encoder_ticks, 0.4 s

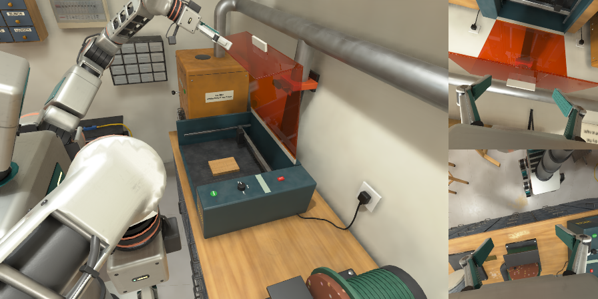R joints -12 132 51 117 -78 117 -165, 338 -289 441, 0 0 -100, 0 100 0, 144. L joints 137 52 -94 85 -123 90 -173, 667 397 649, 86 -1 -51, 1 100 0, 143. Torso joints 344. Camera 381 -484 877, 26 74 -62, 95 -30 3
1907,3546,2628,3383,1160,3375,166,144,3603,2637,981,3013,649,3075,83,143,344

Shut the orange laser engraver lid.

1907,3545,2628,3383,1160,3375,166,144,3550,2571,999,2896,641,2978,85,143,344
